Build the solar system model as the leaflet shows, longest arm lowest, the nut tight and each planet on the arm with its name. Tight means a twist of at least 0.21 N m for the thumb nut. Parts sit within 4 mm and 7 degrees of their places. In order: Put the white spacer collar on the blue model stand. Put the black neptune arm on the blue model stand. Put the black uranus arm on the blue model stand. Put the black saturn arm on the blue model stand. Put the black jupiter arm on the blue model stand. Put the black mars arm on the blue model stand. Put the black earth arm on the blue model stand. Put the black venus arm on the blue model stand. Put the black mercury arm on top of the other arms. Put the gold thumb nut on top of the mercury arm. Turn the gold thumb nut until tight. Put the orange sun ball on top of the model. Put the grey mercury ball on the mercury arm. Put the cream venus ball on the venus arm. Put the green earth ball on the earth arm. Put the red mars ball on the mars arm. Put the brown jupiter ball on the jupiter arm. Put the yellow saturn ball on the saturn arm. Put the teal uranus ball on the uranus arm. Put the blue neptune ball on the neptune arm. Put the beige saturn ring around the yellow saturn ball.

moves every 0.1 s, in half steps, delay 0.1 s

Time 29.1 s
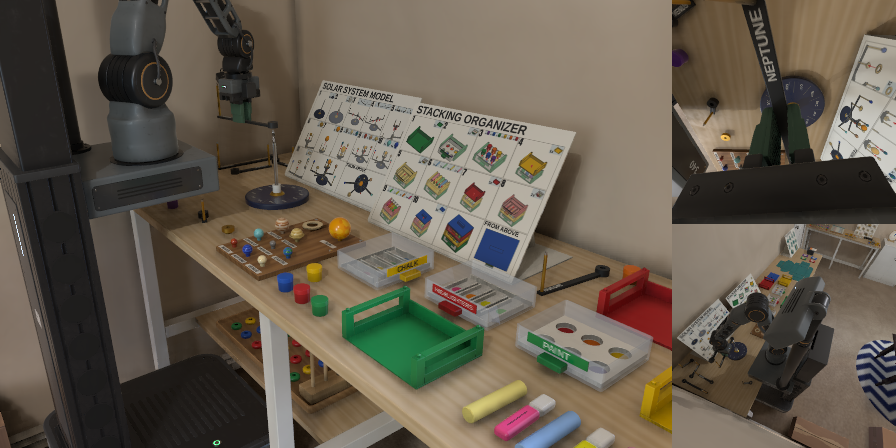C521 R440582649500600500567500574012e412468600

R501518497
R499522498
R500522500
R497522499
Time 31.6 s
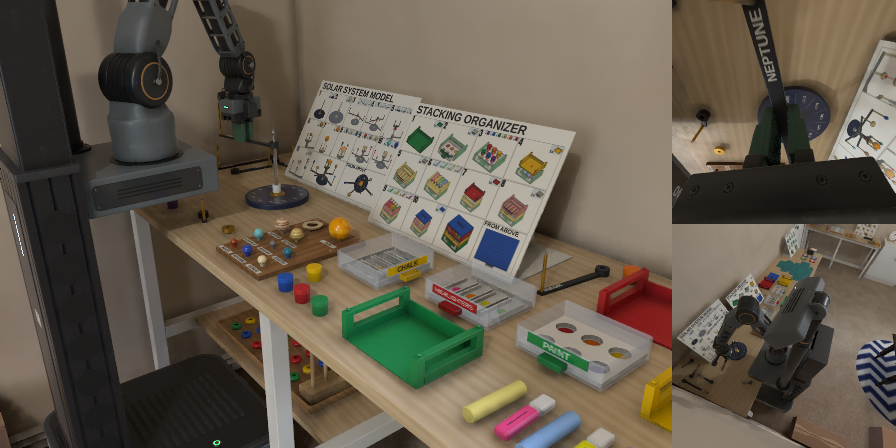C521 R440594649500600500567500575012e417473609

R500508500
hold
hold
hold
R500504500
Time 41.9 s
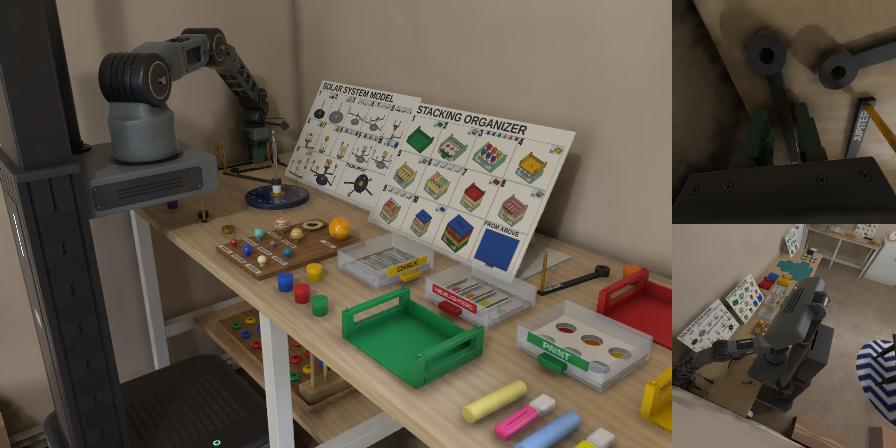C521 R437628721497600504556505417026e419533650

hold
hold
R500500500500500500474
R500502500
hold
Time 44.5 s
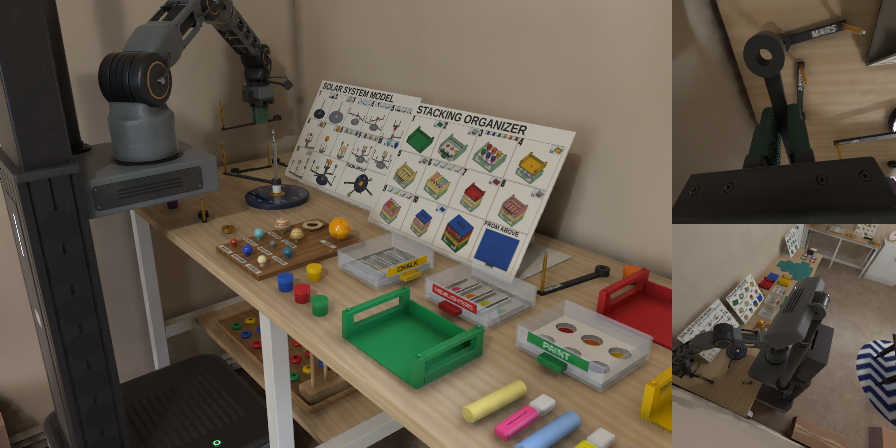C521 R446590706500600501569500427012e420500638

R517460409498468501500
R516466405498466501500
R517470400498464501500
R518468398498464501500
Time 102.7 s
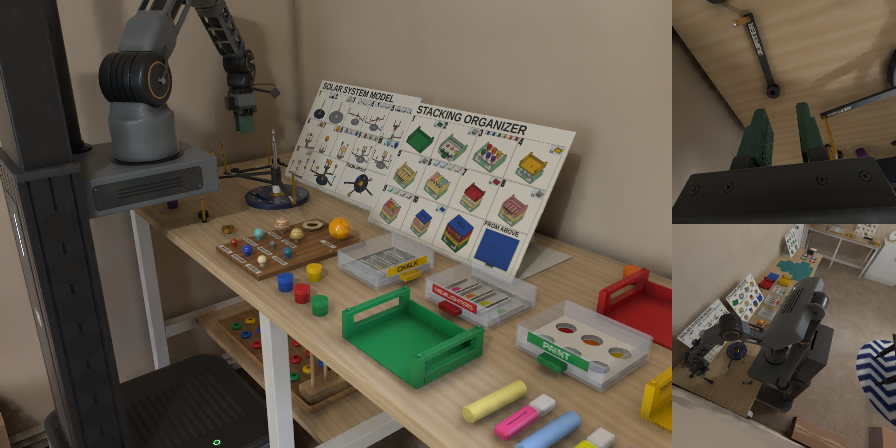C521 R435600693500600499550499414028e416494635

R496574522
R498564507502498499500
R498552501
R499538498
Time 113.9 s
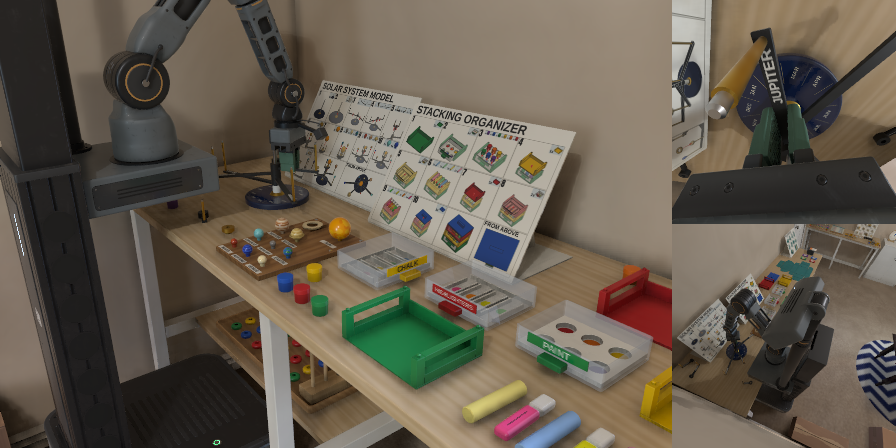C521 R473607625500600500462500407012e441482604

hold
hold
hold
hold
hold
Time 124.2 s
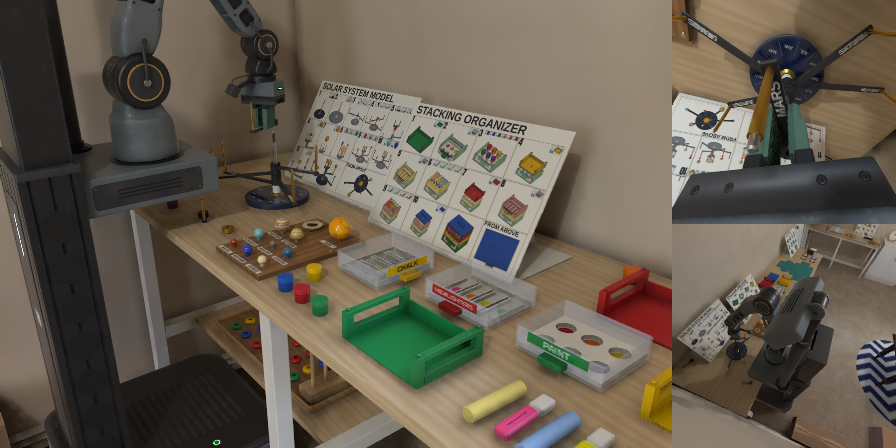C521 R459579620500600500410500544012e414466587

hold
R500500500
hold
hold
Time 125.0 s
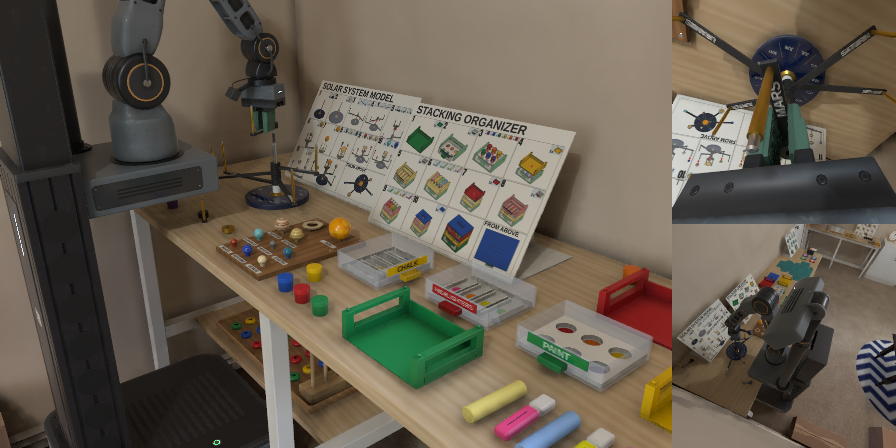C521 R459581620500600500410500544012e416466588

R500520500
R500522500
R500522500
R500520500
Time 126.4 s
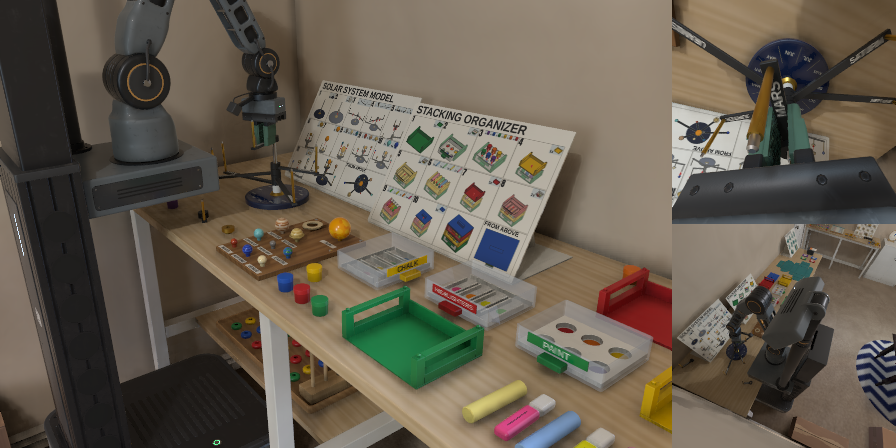C521 R459589620500600500410500544012e421468593

R500504500
R500504500
R500506500
R500508500
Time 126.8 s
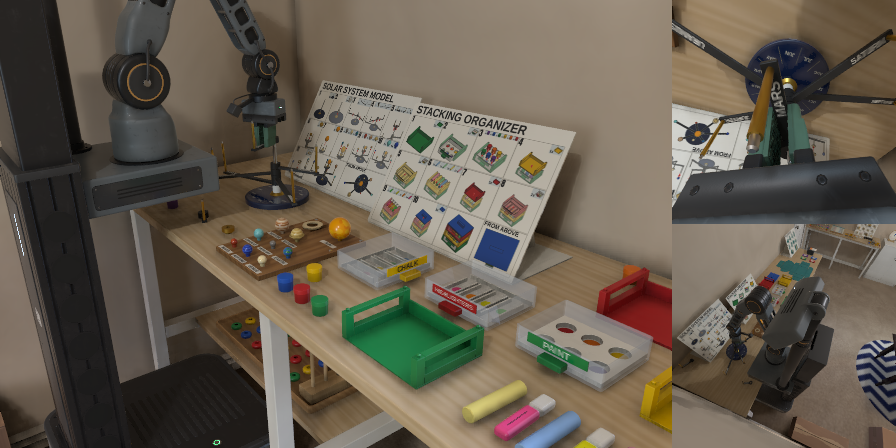C521 R459590620500600500410500544012e422469593

R500510500
R500514500
R500516500
R500520500
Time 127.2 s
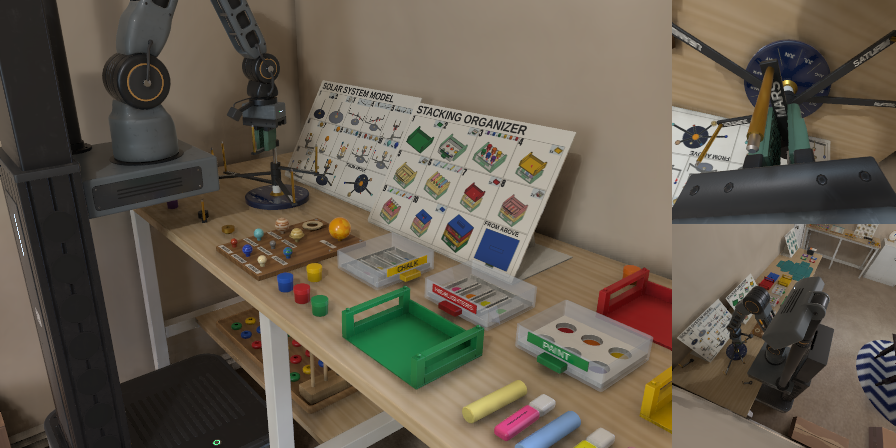C521 R459594620500600500410500544012e424470595

R500522500
R502524499
R502522499
R500522500
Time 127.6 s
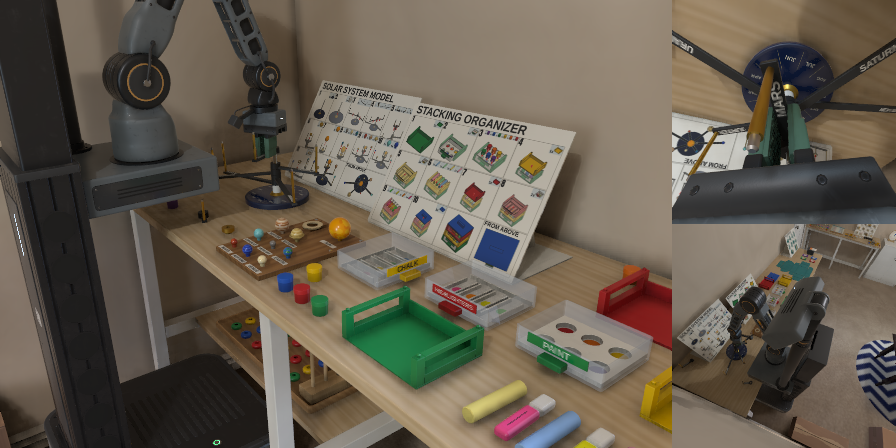C521 R459598620500600500410500544012e428472598

R500522500
R501520502
R501516502
R501514502
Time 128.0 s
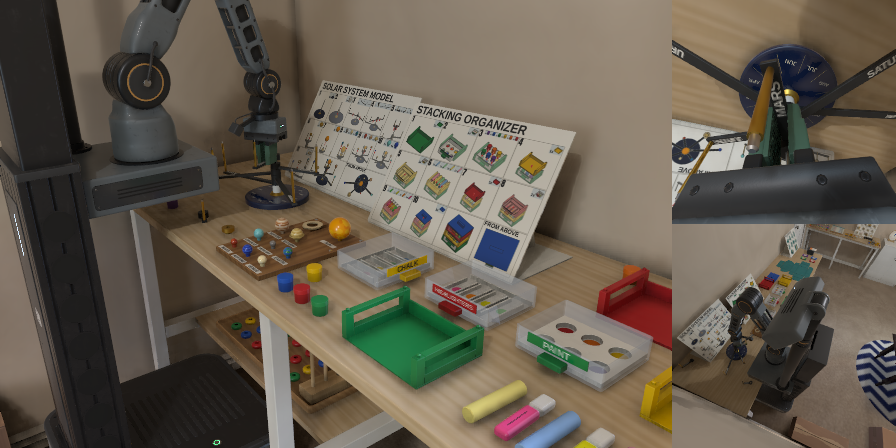C521 R459602620500600500410500544012e431475600

R500512500
R502508499
R502504499
hold
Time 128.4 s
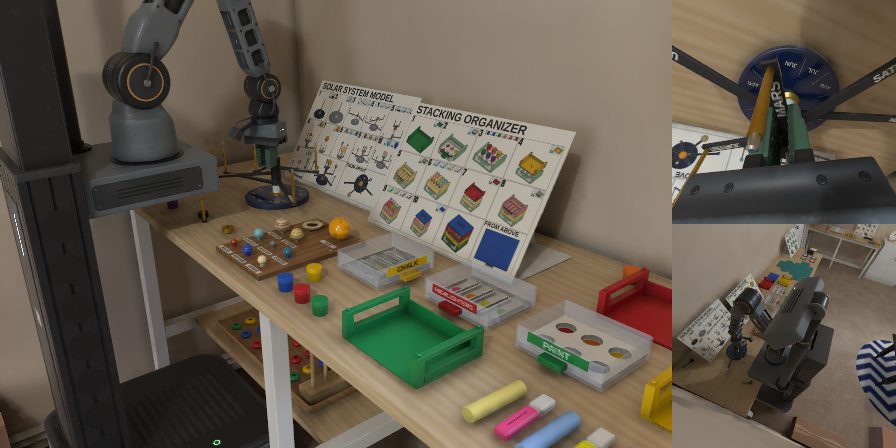C521 R459604620500600500410500544012e433476601

hold
R500502500500500500514
hold
hold
hold
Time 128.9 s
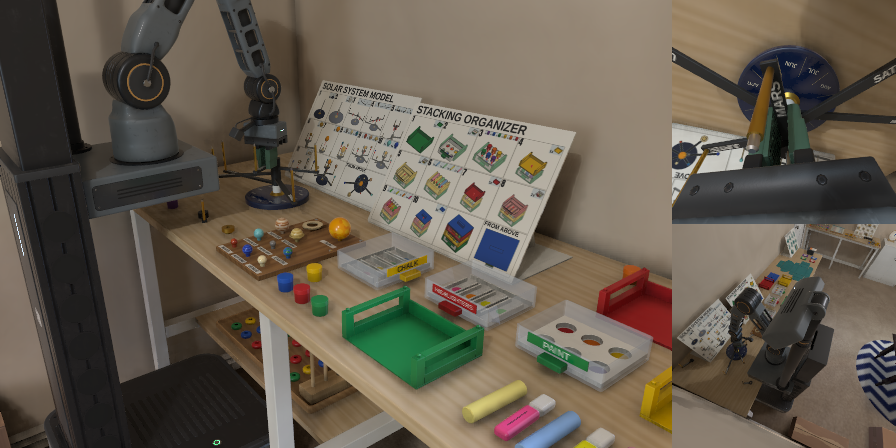C521 R459604620500600500410500544019e433476601

hold
hold
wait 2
R500486500
R500472500
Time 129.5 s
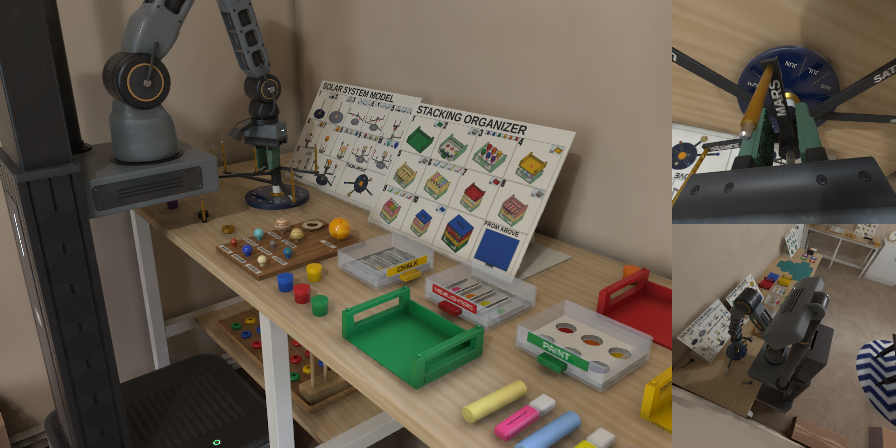C521 R459603620500600500410500544026e432475601

R500456500
R500444500
R502426499
R500414500
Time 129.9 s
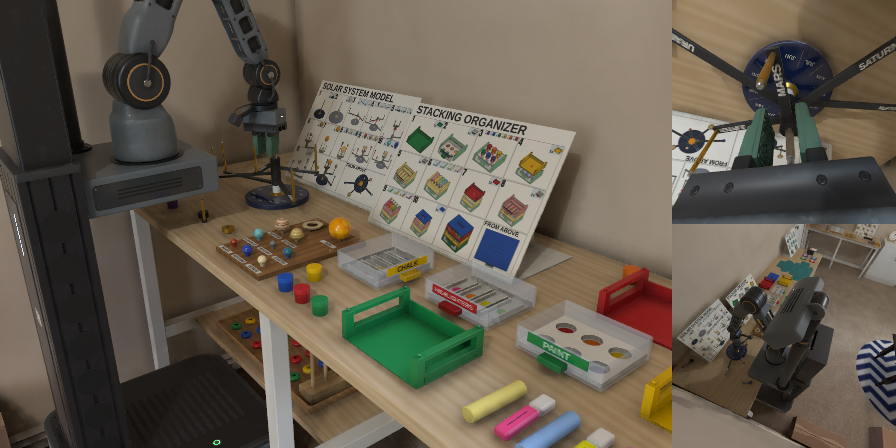C521 R459591620500600500410500544026e423469594

R501408502
R499412511500498500500
R495440537498490501500
R490468568498482501500
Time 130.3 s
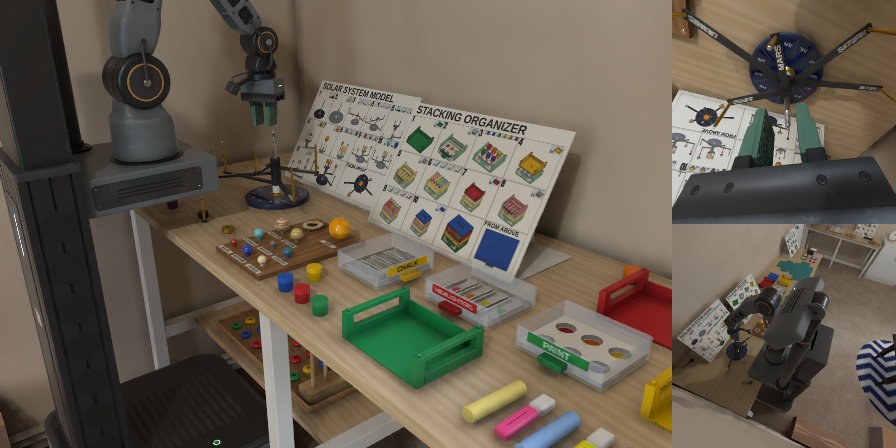C521 R459574623500600500409500541026e411465586

R487490590500478500500
R484498595501476502500
R483500598501474502500
R486502601500474500500
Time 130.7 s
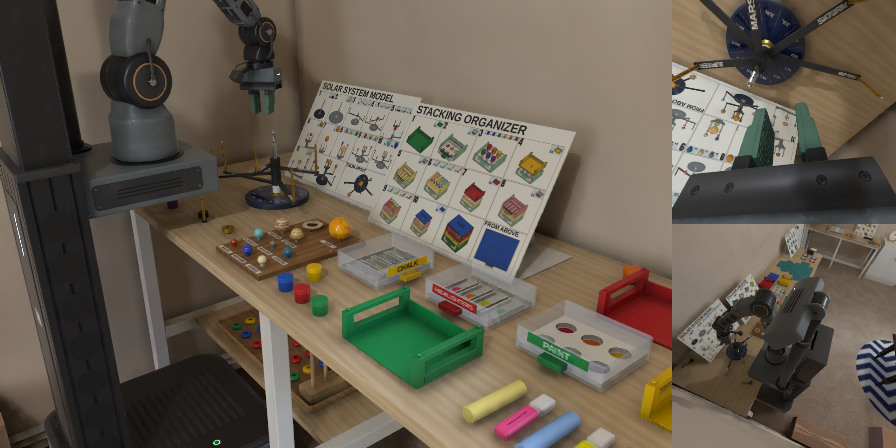C521 R455573642500600500403500525026e414467594

R486504603502474499500
R488506602502474499500
R488508602501474502500
R490510600501474502500
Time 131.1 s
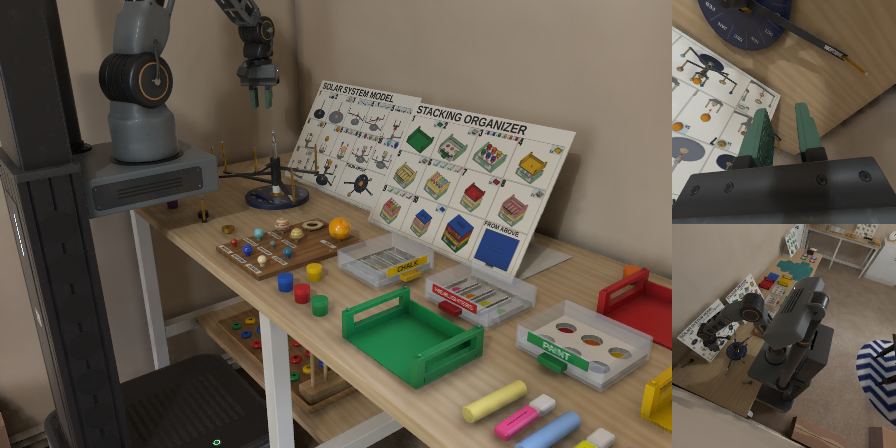C521 R452574666500600499400500504026e417472607

R495518598502476499500
R502528594501476497500
R511540593501478497500
R518546591503480497500
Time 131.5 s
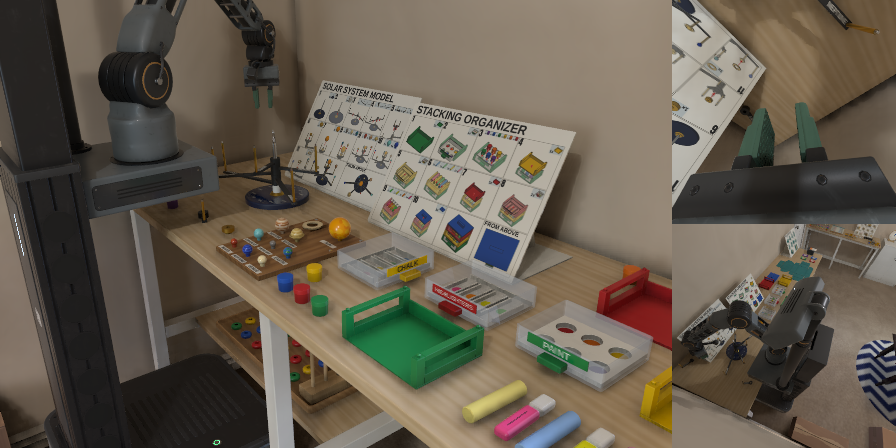C521 R453580685501600500401501488026e421481621

R521548588503480495500
R522546583503482495500
R517540572503484495500
R515534560501486497500
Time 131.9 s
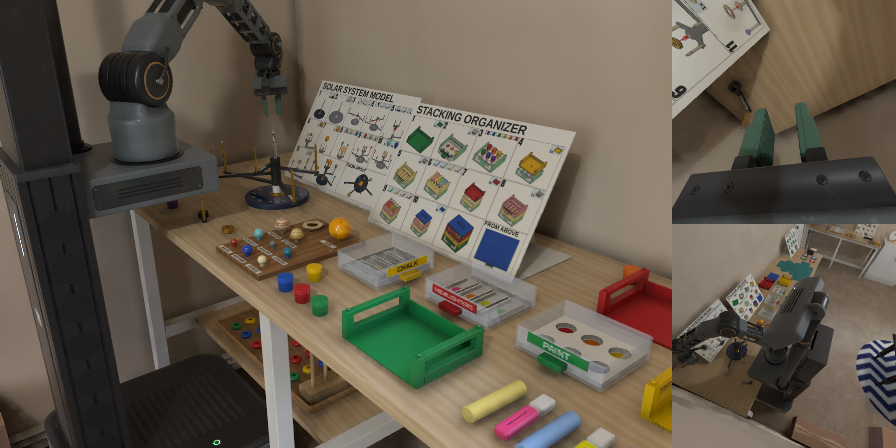C521 R457588700504600500403504477026e424495633

R512524544501490497500
R510518531501492497500
R505510515
R502504506
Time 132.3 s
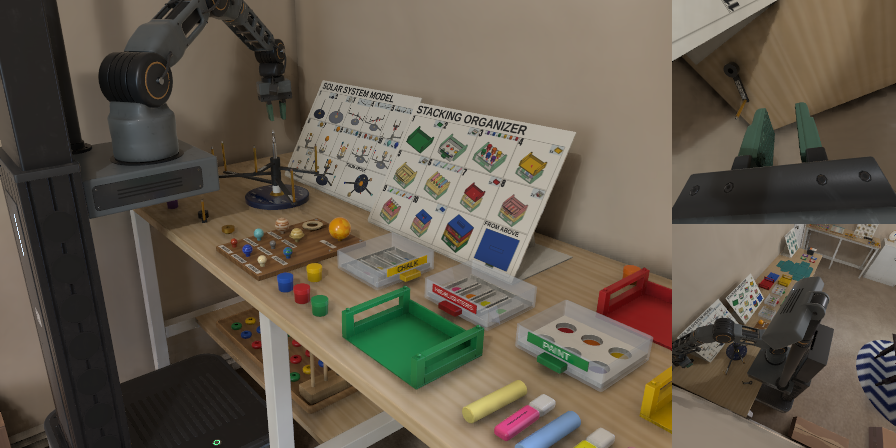C521 R458592707505600501404505471026e425502638

hold
hold
B501500500
B510500500
B523500500
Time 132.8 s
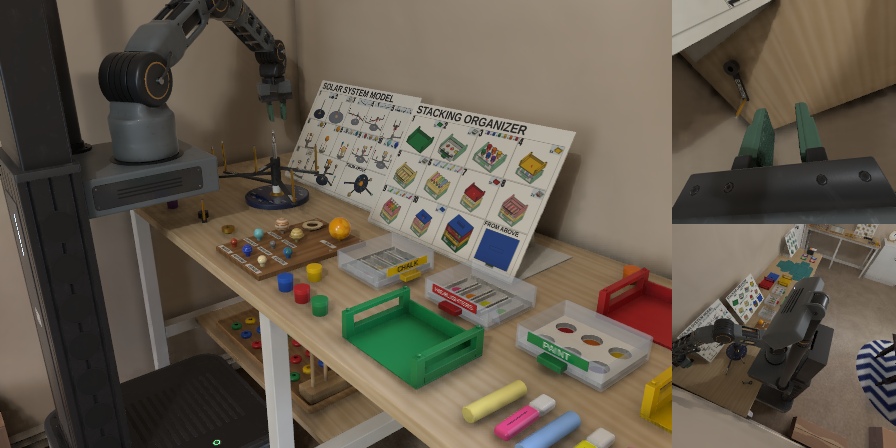C521 R459592707505600501404505471026e426502639

B534500500
B533500499
B520500499
hold
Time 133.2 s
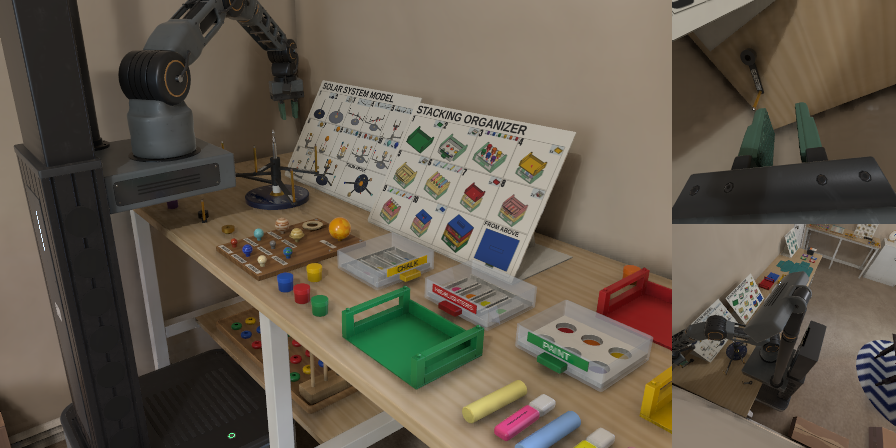C521 R469592715505600501404505472026e436503645

hold
hold
hold
hold
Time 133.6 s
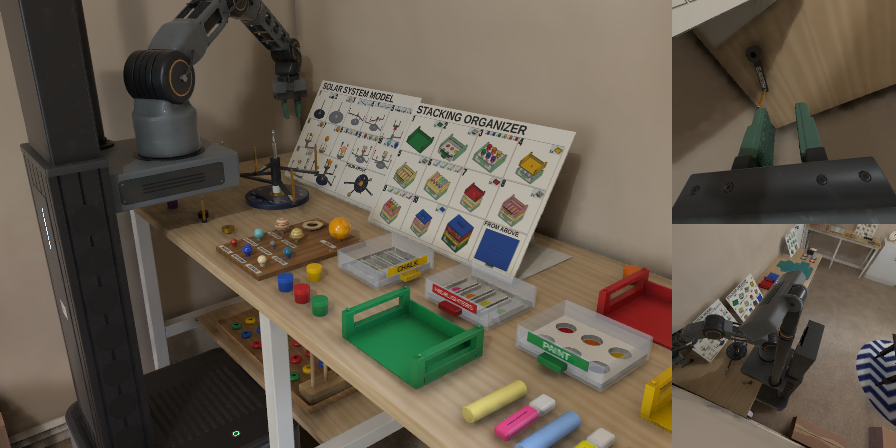C521 R469592715505600501404505472026e436502645

R504508501
R511518503
R518532505
R525540505
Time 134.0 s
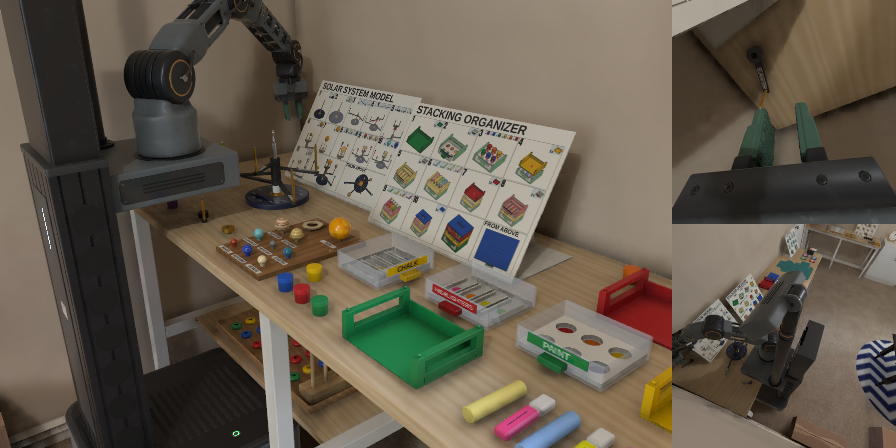C521 R471595715505600501404505472026e438505647

R532550507
R538558509
R537562509500502500500
R530562509
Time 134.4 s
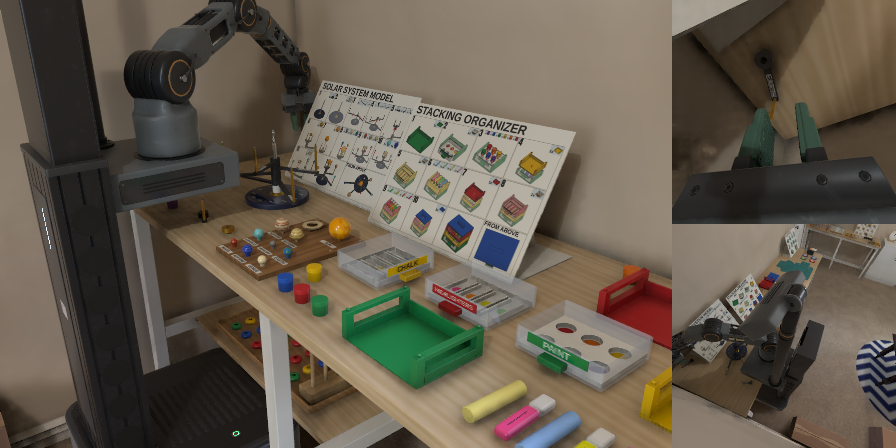C521 R477605717505600501404505472026e442517650

R521554506
R514546506
R510534505502500499500
R507526502
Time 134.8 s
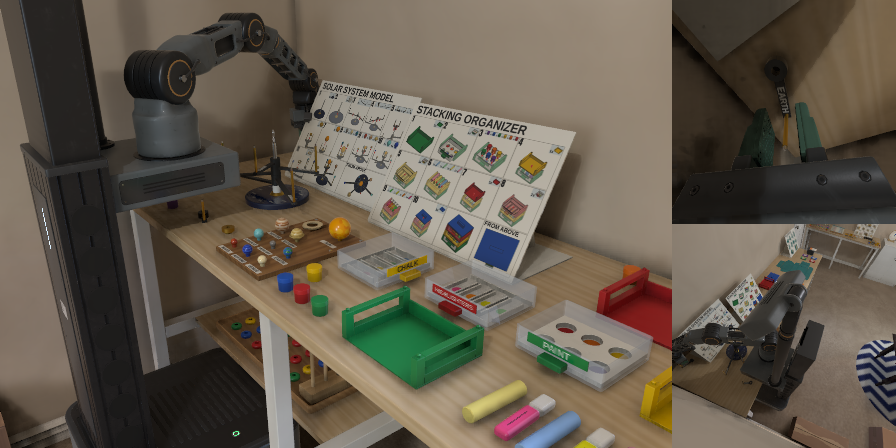C521 R482616718505600501404505472026e444527651

R504520501
R500518500
R500516500
R500514500
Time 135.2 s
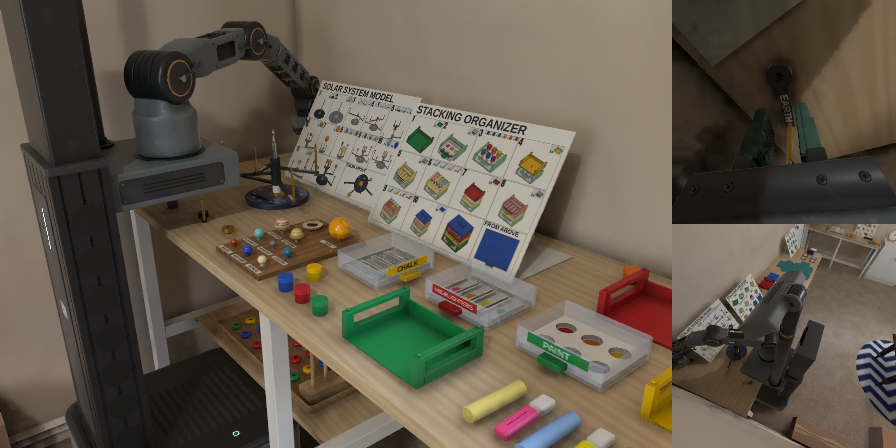C521 R482620718505600501404505472026e445530652

R500510500
R500506500
hold
R500502500
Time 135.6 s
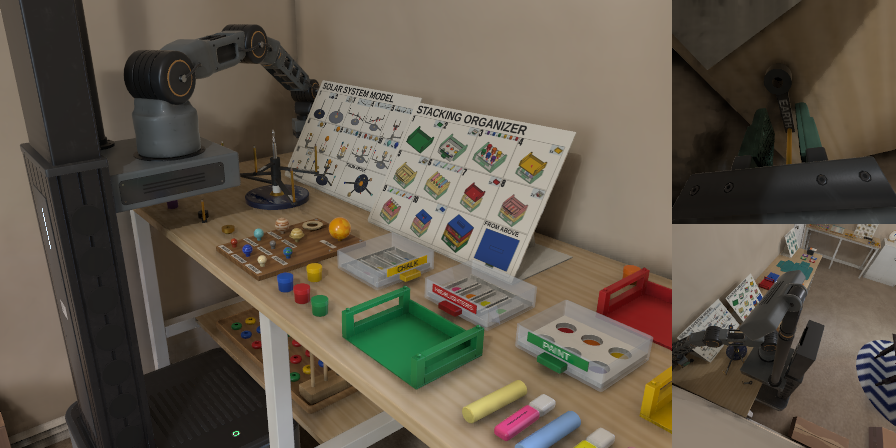C521 R482622718505600501404505472026e445531652

hold
hold
R500506500
R500512500
R500522500
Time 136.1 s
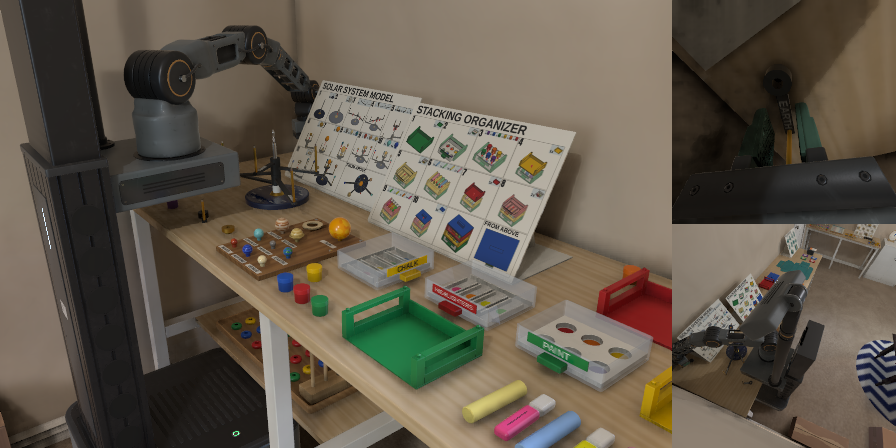C521 R482624718505600501404505472026e445533652

R500526500
R500524500
R500518500
R500510500
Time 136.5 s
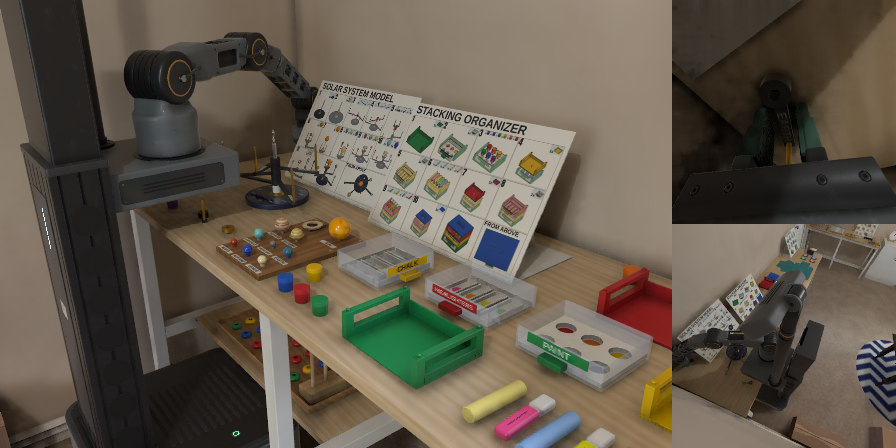C521 R482628718505600501404505472026e445537652

R500504500
hold
hold
R500502500500500500474
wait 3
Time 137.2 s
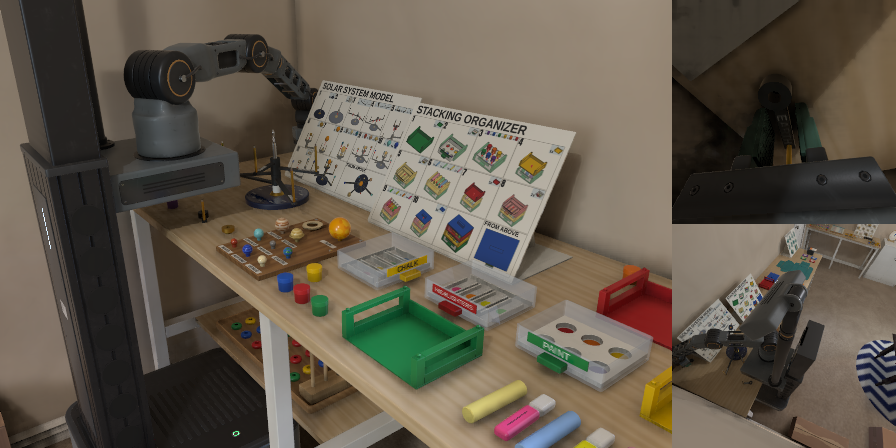C521 R482629718505600501404505472022e445537652

hold
hold
hold
hold
hold
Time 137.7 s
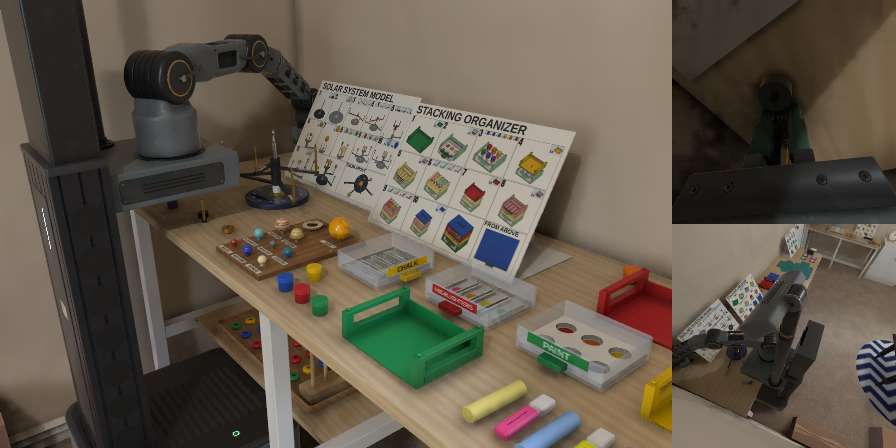C521 R482629718505600501404505472012e445537652

hold
R497490499
R497478497
R493460498
R486450496
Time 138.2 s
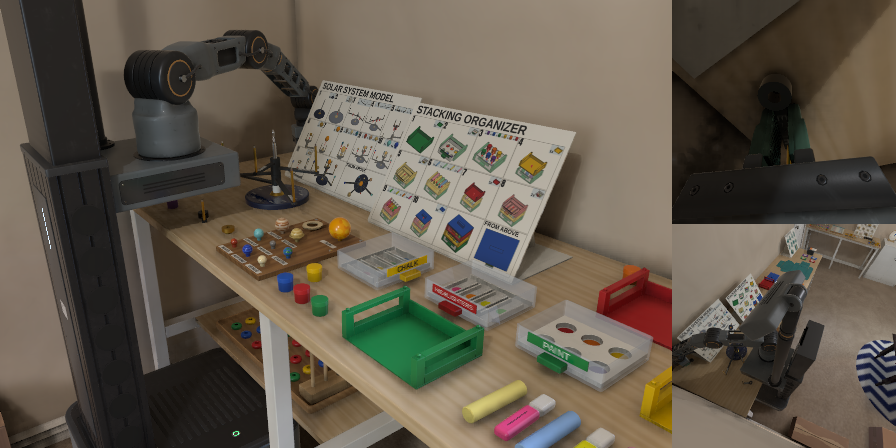C521 R481625718505600502404505472012e445532652

R474438491
R465432488
R457420484
R451414478
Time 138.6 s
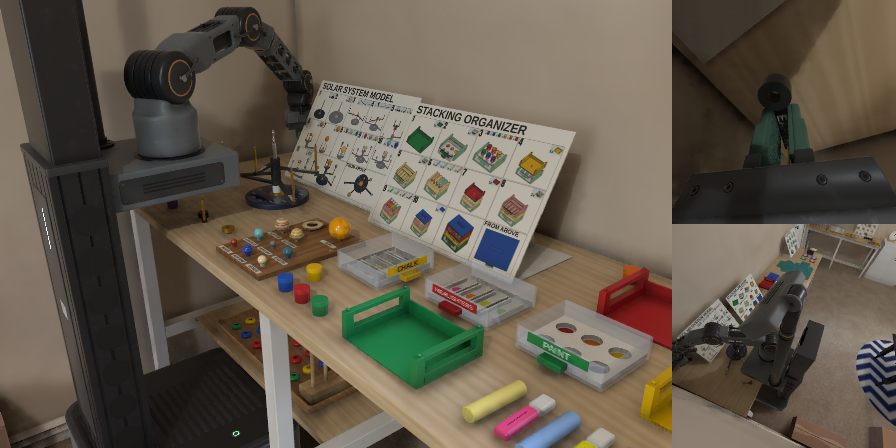C521 R474608715505600502404506472012e441516650

R452416467498504501500
R455422456498508501500
R462432439498516501500
R466438427500522500500
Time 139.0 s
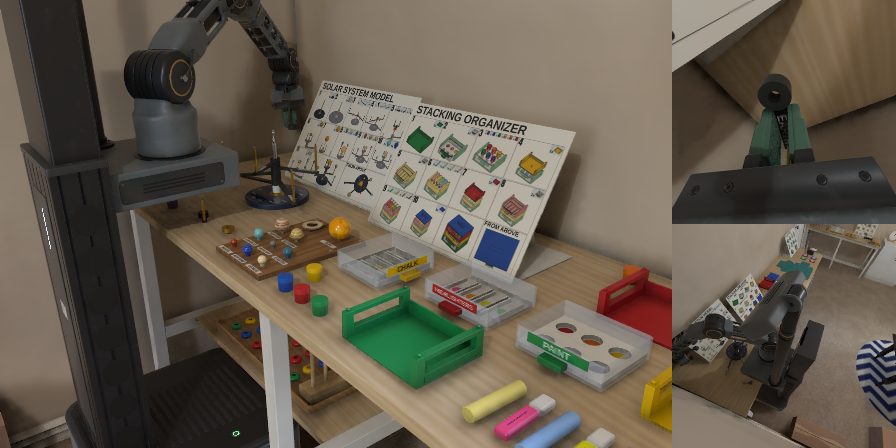C521 R465593705506600501402506480012e435497642

R468442420501524502500
R469444415499524503500
R470446417498526501500
R472448419498524501500
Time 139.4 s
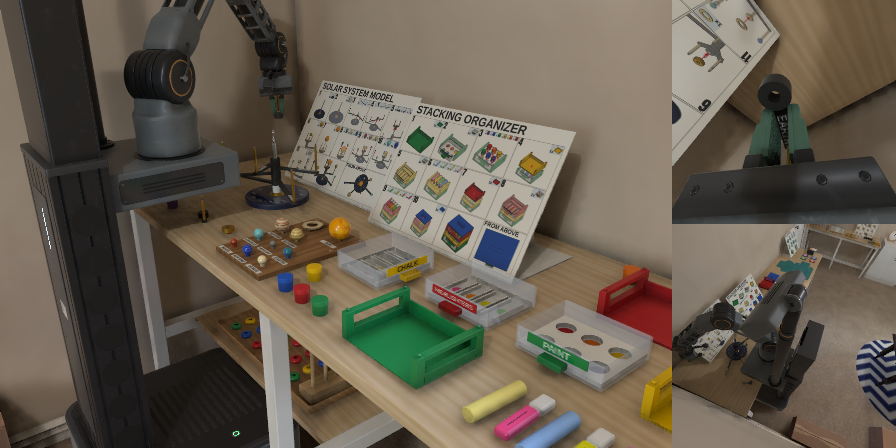C521 R458581688506600501400506498012e429481628

R480456416498520501500
R490468409498516501500
R503484405
R514494397498504501500
